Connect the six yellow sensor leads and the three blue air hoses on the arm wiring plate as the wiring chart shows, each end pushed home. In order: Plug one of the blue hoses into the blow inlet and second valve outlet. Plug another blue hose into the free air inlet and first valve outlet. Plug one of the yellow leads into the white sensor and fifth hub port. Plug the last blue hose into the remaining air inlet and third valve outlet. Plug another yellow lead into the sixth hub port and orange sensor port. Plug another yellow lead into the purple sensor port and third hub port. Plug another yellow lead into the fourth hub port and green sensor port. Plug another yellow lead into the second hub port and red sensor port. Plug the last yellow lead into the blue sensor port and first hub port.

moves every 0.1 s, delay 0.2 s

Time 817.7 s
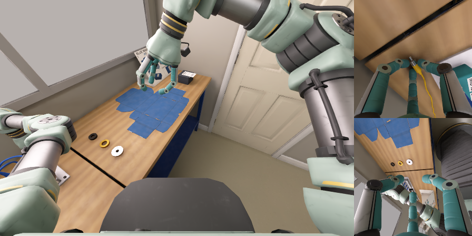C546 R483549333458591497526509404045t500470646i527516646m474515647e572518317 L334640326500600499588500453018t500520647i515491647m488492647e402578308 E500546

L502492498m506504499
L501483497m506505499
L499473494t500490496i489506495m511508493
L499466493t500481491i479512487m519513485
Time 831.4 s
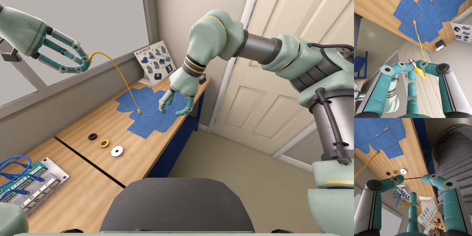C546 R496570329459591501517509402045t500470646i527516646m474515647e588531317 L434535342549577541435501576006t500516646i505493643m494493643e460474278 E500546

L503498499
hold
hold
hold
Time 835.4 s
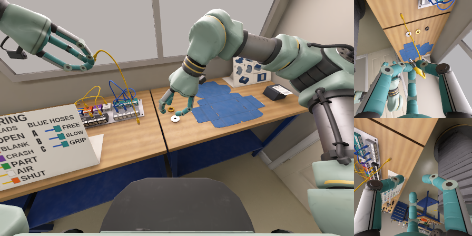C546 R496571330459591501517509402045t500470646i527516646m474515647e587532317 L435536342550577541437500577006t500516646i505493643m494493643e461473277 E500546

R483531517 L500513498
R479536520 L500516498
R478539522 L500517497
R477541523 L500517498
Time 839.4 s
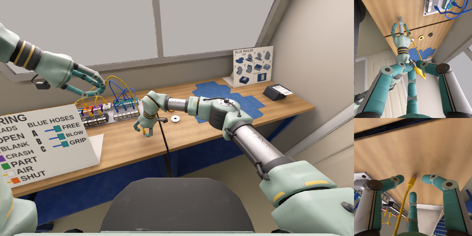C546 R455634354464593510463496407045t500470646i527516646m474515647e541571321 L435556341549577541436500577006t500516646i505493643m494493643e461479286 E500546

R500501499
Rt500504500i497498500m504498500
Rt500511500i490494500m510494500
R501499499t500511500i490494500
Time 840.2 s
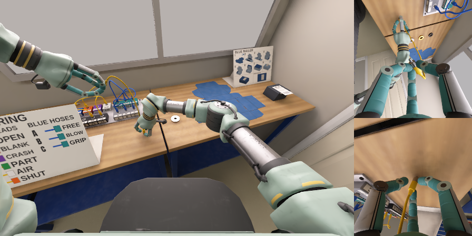C546 R454636355464593511463496407011t500485644i511507643m489506642e540573321 L435556341549577541436500577006t500516646i505493643m494493643e461479286 E500546

Rt500518490i479487485m521488485
Ri480488485
Rt500513493i485491490m515491490
Rt500510495i489493493m511493493
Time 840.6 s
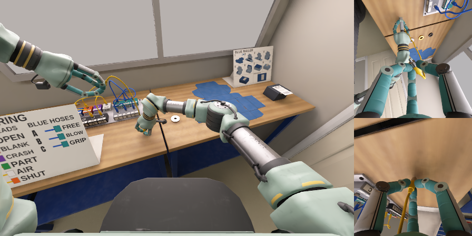C546 R454636355464593511463496407008t500486644i510506643m491506642e540573321 L435556341549577541436500577006t500516646i505493643m494493643e461479286 E500546

Rt500508496i491495495m508494495
Rt500506497i493496496m507495496
Rt500505497i494497497m506496497
Rt500505498i496497498m505497498
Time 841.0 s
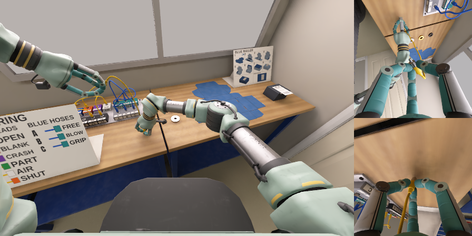C546 R454636355464593511463496407009t500485644i510506643m490506643e540573321 L435556341549577541436500577006t500516646i505493643m494493643e461479286 E500546

Rt500504498m504497498
R501499499t500507497i493496496m507495496
Rt500515492i484491489m516490488
Rt500519489i479488484m521487483
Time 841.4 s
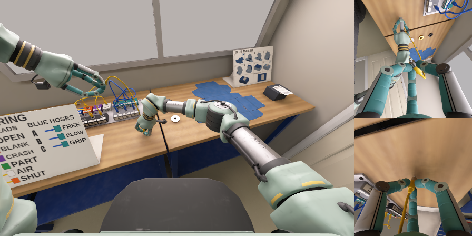C546 R454636355464593511463496407010t500485644i511506643m490506643e540573321 L435556341549577541436500577006t500516646i505493643m494493643e461479286 E500546

hold
Rt500521487i477486482m524486481
Rt500524484i474484477m526484477
Rm527484476
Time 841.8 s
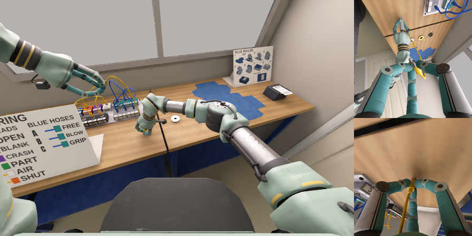C546 R454636355464593511463496407008t500486644i509506643m491505642e540573321 L435556341549577541436500577006t500516646i505493643m494493643e461479286 E500546

Ri473483477
hold
hold
hold
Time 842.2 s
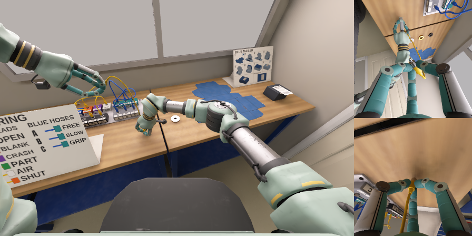C546 R454636355464593511463496407007t500487643i509506643m491505642e540573321 L435556341549577541436500577006t500516646i505493643m494493643e461479286 E500546

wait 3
R503493499500498499500 L503503499
R506487499501496498500 L505510500
R510477500501491497500 L508522502
R515467501502487495500 L511533504
R520456503503482494500 L515545506
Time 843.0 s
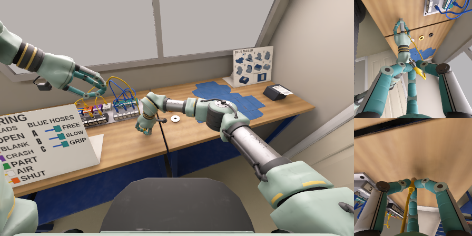C546 R456632355466593510468498405007t500487643i509506643m491505642e541570322 L436560341550576541436500577006t500516646i505493643m494493643e462480287 E500546

R523448503503479493500 L517554507e505529532
R525444503503476492500m526483476 L519559508
R525441503502476492500 L519561508
R524441502501477492500 L519561508
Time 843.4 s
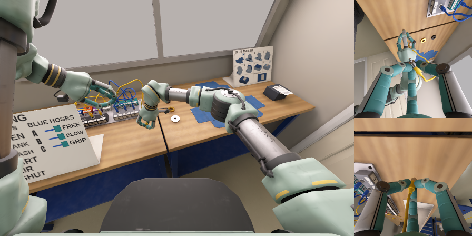C546 R462619356470595506486502401007t500487643i509506643m491505642e544558324 L440574344550576541436500577006t500516646i505493643m494493643e463488296 E500546

R523442502501479492500 L520561509
R521443501500483492500 L521560510
R517445501500487492500 L523558511
R514446500500492492500 L525555513m518514485e514547525
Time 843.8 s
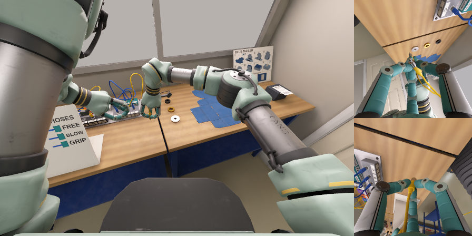C546 R470600357479598501512504401007t500487644i509506642m491505642e545544323 L447596347550576541436500577006t500516646i505493643m494493643e466500306 E500546

R511448499500496492500 L526554514
R509449499500499492500 L526553514
R508449499500500492500 L526553515
R508449499500501492500 L526553515
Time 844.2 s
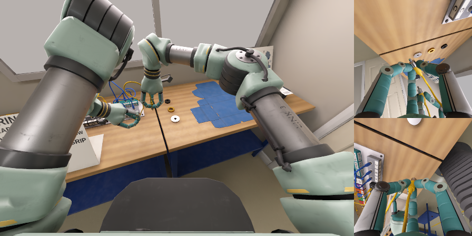C546 R473586357486599500517503401007t500487644i509506642m491505642e542531321 L454611351550577541436500577006t500516646i505493643m494493643e470514313 E500546

R508450499500501492500 L526552515e518549511
R507454498500501493500 L525548513e513545509
R506460498500500494500 L522541511
R505469498500500495500 L517531509
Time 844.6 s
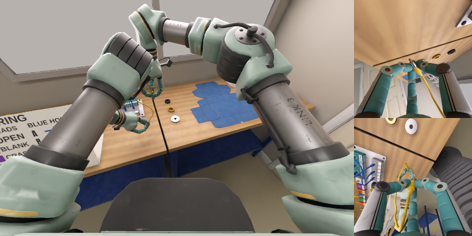C546 R475571358495600500516501401007t500487644i509506642m491505642e535520316 L461628356550577541436500577006t500516646i505493643m494493643e476529317 E500546

R504478498500500496500 L512522506
R503486498 L507512503
L504505501t500478488i482514485
L502501499t500486492i490509491m510509491
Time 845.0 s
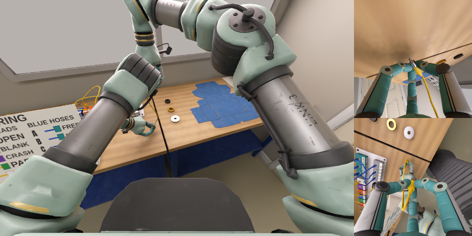C546 R476563358499600500516500401007t500487644i509506642m491505642e530515312 L466637359550576541436500577006t500516646i505493643m494493643e478537318 E500546

Lt500502498i507500500m493500500
Lt500513501i519492504m481493504
Rt500524484i474482477m526483477 Lt500515501i521492504m479491505
hold
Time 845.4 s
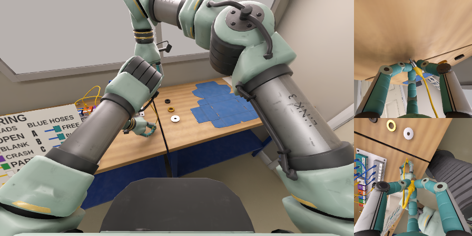C546 R477562358500600500516500401007t500487644i509506642m491505642e530515312 L466637359550576541436500577024t500523646i515490645m484490644e478537318 E500546

Lt500505500m493496501
Lm498499500
Lt500499500i503499501
Li503499501
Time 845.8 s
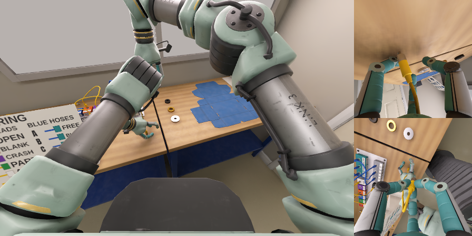C546 R477562358500600500516500401007t500487644i509506642m491505642e530515312 L466637359549577541436500577044t500531646i524485646m473485647e479537318 E500546

L499498498500501501500i504499501
L497496497499503504500
L495494495498504507500i504499501
L492491493497507512500i504499501e507488495
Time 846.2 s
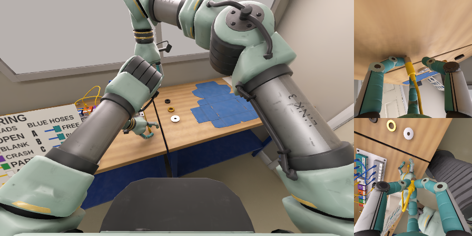C546 R477562358500600500516500401007t500487644i509506642m491505642e530515312 L466637359549577541437500577044t500530646i525485646m473485647e479537318 E500546

L489488492496509515500i501500500e505481494
L487486492496510517500i499500500e503476493
L487486492495510516500e500477494
L490488493496509513500e499481495
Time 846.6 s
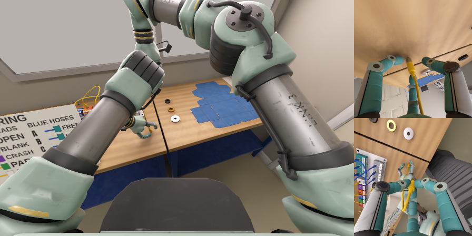C546 R477562358500600500516500401007t500487644i509506642m491505642e530515312 L462635357541585534444494582046t500530646i528484647m473485647e481532316 E500546

L493491494496507510500e497486497
Li499500500
hold
L500498498
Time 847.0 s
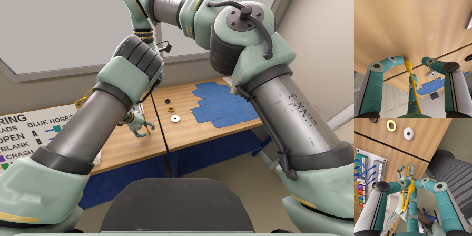C546 R477562358500600500516500401007t500487644i509506642m491505642e530515312 L459632355533591527452492587045t500530646i527484647m473485647e480526314 E500546

hold
hold
hold
Rm525482477
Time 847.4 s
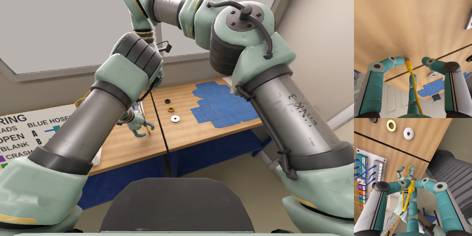C546 R477562358500600500516500401007t500487644i509506642m491505642e530515312 L459632355532591526452492587045t500530646i526484647m473485647e480526314 E500546

R502499498
hold
hold
R502500498
hold
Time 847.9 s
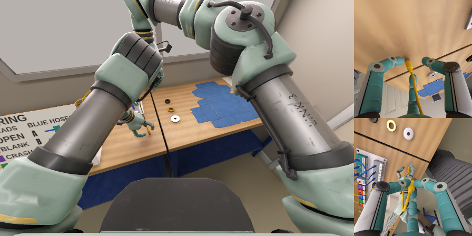C546 R477563358500600500516500401007t500486644i509506642m491505642e530515312 L459632355532591526452492587045t500530646i526484647m473485647e480526314 E500546

hold
hold
L501501498501498498500
L502504496501495496500
L504508494501492493500e497512505
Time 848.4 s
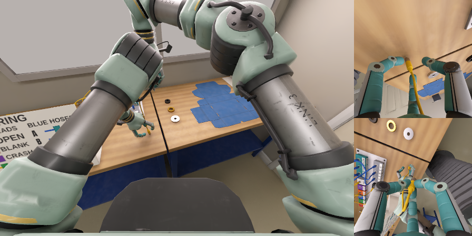C546 R477563358500600500516500401007t500486644i509506642m491505642e530515312 L459632355532591526452492587045t500530646i526484647m473485647e480526314 E500546

L505510494500490492500t500496500i496502500m504502500e498515505
L505509494500491493500t500489500i490506500m510506500e497514505
L504506496500494495500t500496500i496503499m504502499e498511504
Lt500487495i483510492m517510492
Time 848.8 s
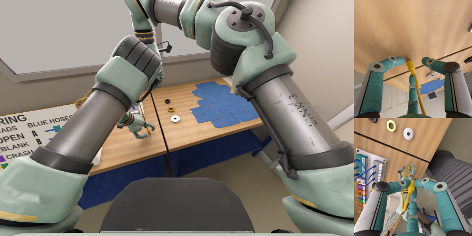C546 R477563358500600500516500401007t500486644i509506642m491505642e530515312 L460635354536588530444495583037t500526646i523486647m477487647e480529315 E500546

Lt500496500i496503500m504503500
Lt500489496i487507494m513507494
Lt500503503i504498504m496497504
Rt500525483i475481477m525483478 Lt500496499i494503498m506503498
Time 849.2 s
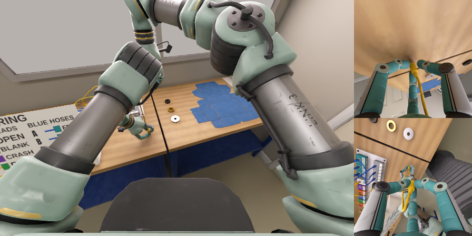C546 R477563358500600500516500401007t500486644i509506642m491505642e530515312 L461636353538587531441497581014t500516645i512493644m487493644e480530316 E500546

Lt500490495i488507493m512507493
Lt500502501i504498502m497498502
Lt500501501i502499502m498499502
Lt500493497i492505496m507505496
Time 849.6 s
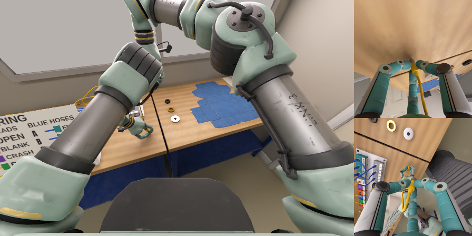C546 R477563358500600500516500401007t500486644i509505642m491505642e530515312 L461636353538587531441497581010t500515645i510494644m489493644e480530316 E500546

Lt500484492i481511487m519512487
Lt500484492i480511487m520512487
Lt500487494i485509490m515509491
Lt500489495i487508492m513508493
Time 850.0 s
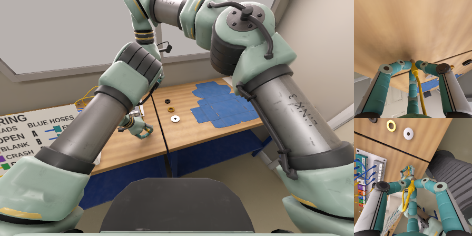C546 R477563358500600500516500401007t500486644i509505642m491505642e530515312 L461636353538587531441497581008t500514644i510494644m490494644e480530316 E500546

Lt500486492i484510489m516510489
Lt500477486i474516479m526516479
Lt500475483i471517474m529518474
Lt500474482i470518473m530518473
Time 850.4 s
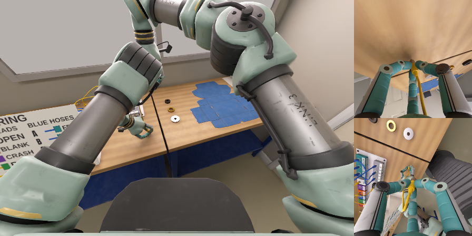C546 R477563358500600500516500401007t500486644i509505642m491505642e530515312 L461636353538587531441497581008t500513645i509495644m490494644e480530316 E500546

hold
hold
hold
hold
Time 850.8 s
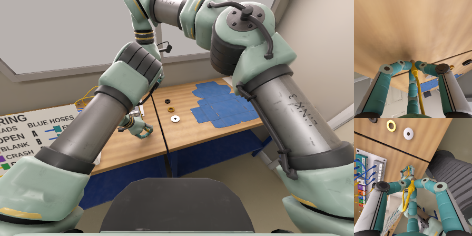C546 R477563358500600500516500401007t500486644i509505642m491505642e530515312 L461636353538587531441497581007t500513644i509494644m491494644e480530316 E500546

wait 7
R505505498 L497493498
R509512499 L493486497500499500500
R517526501 L485474495
R523538503 L480463493
R527547504 L475455492
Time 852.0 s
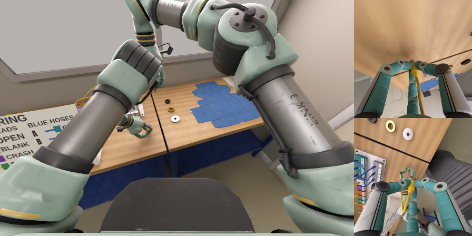C546 R479566358500600500516500401007t500486644i509505642m491505642e534516314 L459633353538587531441497581007t500513644i509494644m491494644e479528316 E500546

R528548504 L474454491500500499500e478464493
R524541503 L477460492m529519474e479469493
R519531502 L483470493e483477494
R511518500 L490481495
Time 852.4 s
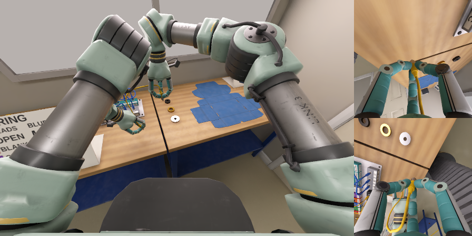C546 R487580360500600500516500401007t500486644i509505642m491505642e545523319 L451620351538587532441497580007t500513644i509494644m491494644e473516313 E500546

hold
R503503499 L498495498
hold
hold
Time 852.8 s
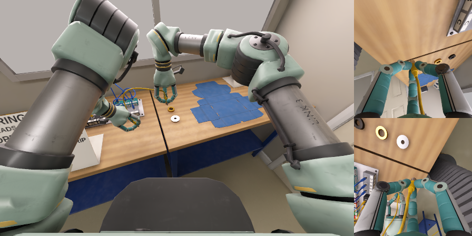C546 R489585360500600500516500401007t500486644i509505642m491505642e548526320 L449615350538587531441497581007t500513644i509494644m491494644e471512312 E500546

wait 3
R500498498
hold
R500498499
Rt499526482i476482477
hold
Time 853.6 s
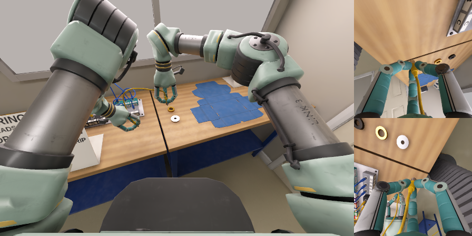C546 R489585360500600500516500401007t500486644i509505642m491505642e548526320 L448615350538587531441497580007t500513644i509494644m491494644e470512312 E500546

hold
R501498498500502500500 L499495503500501501500
R500497499501505500500 L497490509501501503500
R499495499502510500500 L492482519502503505500
R498493500503514501500 L489475528502504507500
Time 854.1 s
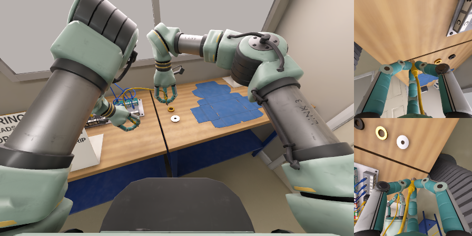C546 R489585361500600500514500401007t500487644i509505642m491505642e548526320 L448614351538587531441497581007t500513644i509494644m491494644e471512312 E500546

R497491500504519502500 L485467538502505509500
R497490501505522503500 L482462545503506511500
R496490501505524503500 L480458550503507512500
R496489501505525503500 L479457552503507512500
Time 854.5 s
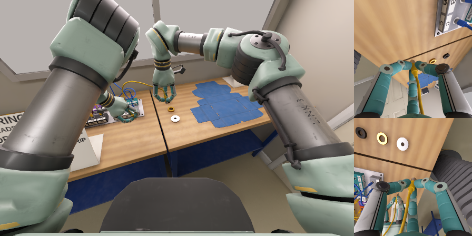C546 R488583361499600504497504400007t500487644i509505642m491505642e548525320 L444606361532589531446490583007t500513644i509494644m491494644e472511311 E500546

R496489501505525504500 L479456553503507512500i471519473m528520474
R496489501505526504500e501502501 L479456553503507512500
R496489501505526505500 L479456552503507512500
R496490501505525505500 L479457551502507512500
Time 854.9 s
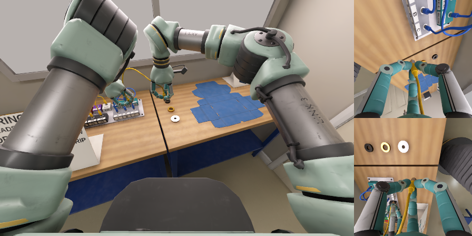C546 R486579362496599511467509406007t500487644i509505642m491505642e549524319 L436592380522592532456481587007t500513644i509495644m490494644e469512312 E500546

R496490501505523505500 L481460547502507512500
R497491501504521505500 L483465542502506511500
R497492500503516504500 L487471532502505508500
R499494499502512503500 L491479523501503506500
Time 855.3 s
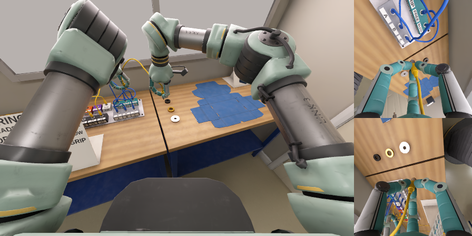C546 R485577363495599516446511416007t500487644i509505642m491505642e550524319 L430581394514594532464475590007t500513644i509495644m490494644e461516316 E500546

R500496499 L495487512501502503500
L498493505501501502500
hold
hold
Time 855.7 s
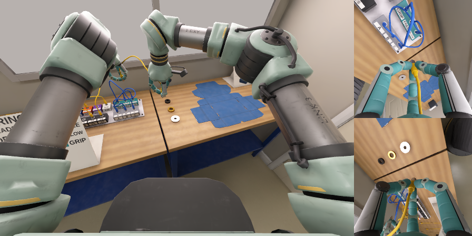C546 R485576364494598519438511423007t500487644i509505642m491505642e551524319 L427576400510594532468473591007t500513644i509495644m490494644e455519318 E500546

L501498498
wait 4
L502498497
hold
Rt499526481i476482478m524482479
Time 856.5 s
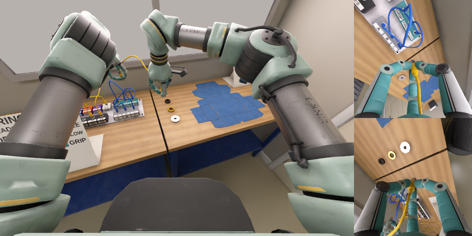C546 R485576364494598519438511423007t500487644i509505642m491505642e550524319 L427576400510594532468472591007t500513644i509495644m490494644e455519318 E500546

hold
hold
B500502500
B501509499
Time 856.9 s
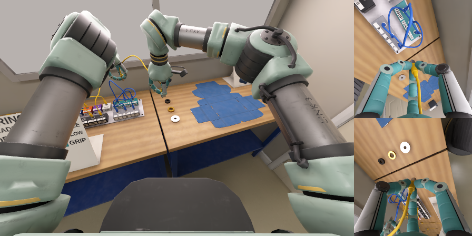C546 R485576364494598519438511423007t500487643i509506642m491505642e550524319 L428576400510594532468472591007t500513644i509495644m490494644e455519318 E500546

B502518497
B502529495
B503538494
B504546493
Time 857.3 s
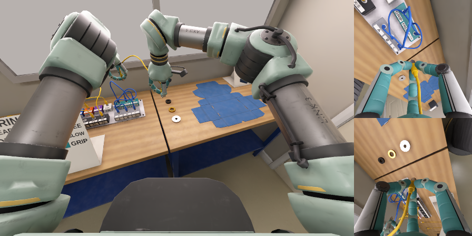C546 R484576364493598519438511423007t500487643i509506642m491505642e548524320 L427576400509594532468472591007t500513644i509495644m490494644e453519318 E500546

B505553492
B505559491
B505562490
B506564490
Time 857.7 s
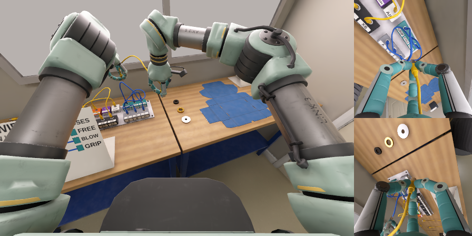C546 R484576364494598519438511423007t500487643i509506642m491505642e550524320 L427576400510594532468472591007t500513644i509495644m490494644e454519318 E500546

B506565490
B506565490
B505562490
B505558491
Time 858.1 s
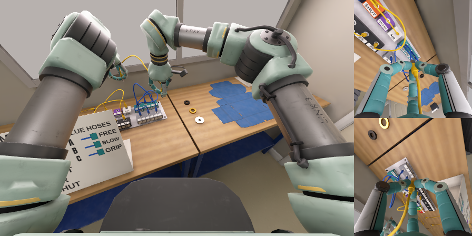C546 R485576364494598519438511423007t500487643i509506642m491505642e551524319 L428576400510594532468472591007t500513644i509495644m490494644e455519318 E500546

B504552492
B504545493
B503537494
B503528496
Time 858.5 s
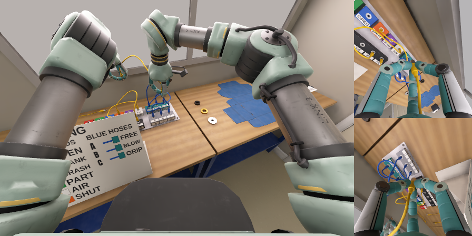C546 R485576364494598519438511423007t500487643i509506642m491505642e552524319 L428576400510594532468472591007t500513644i509495644m490494644e457519317 E500546

B502518497
B501508499
hold
hold
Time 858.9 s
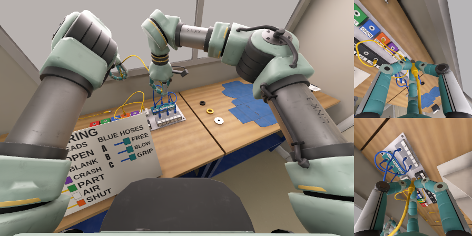C546 R486576363494598518438511423007t500487643i509506642m491505642e553524319 L429576400510594532468472591007t500513644i509495644m490494644e457518317 E500546

hold
hold
hold
hold
